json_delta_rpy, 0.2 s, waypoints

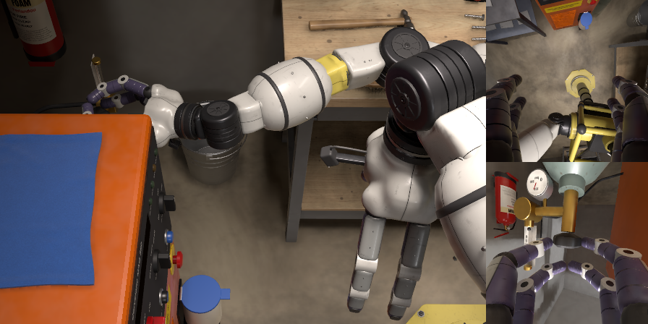R 1174 86 1019, 97 4 -22, -7 99 -10, 64, tips 29 -45 235, 29 45 235, -29 14 227, -29 -14 227. L 450 353 1315, 0 0 -100, 18 -98 0, 202, tips 29 117 235, 29 -117 234, -29 -117 234, -29 117 234. Camera 471 890 2169, 22 -55 -80, -93 -37 0

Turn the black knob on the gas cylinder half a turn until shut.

{"right": {"position": {"x": 0.6, "y": -0.5, "z": 0.3}, "rotation": {"roll": -0.9, "pitch": 5.4, "yaw": 12.7}, "grip": 0.44, "thumb": {"thumb_x": 0.0, "thumb_y": -10.4, "thumb_z": -1.0}, "index": {"index_x": 0.0, "index_y": 13.2, "index_z": 0.0}, "middle": {"middle_x": 0.0, "middle_y": 30.8, "middle_z": 6.2}, "ring": {"ring_x": 0.0, "ring_y": -30.8, "ring_z": 6.2}}, "left": {"position": {"x": 0.0, "y": -0.4, "z": 0.2}, "rotation": {"roll": 0.1, "pitch": 0.0, "yaw": 0.0}}}
